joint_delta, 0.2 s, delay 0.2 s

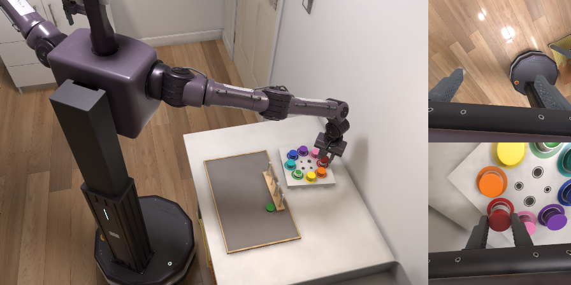R joints 66 72 -104 37 -55 25 70, 364 -721 71, 8 -1 -100, 11 99 0, 33. L joints -20 124 16 103 -75 29 118, 437 421 342, 0 0 -100, 0 -100 0, 110. Torso joints 817. Base. Camera -688 -643 1302, 59 23 -77, 38 -92 2

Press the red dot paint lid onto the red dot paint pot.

R488487500484510508505490 L499501500499500501500500 B500500500
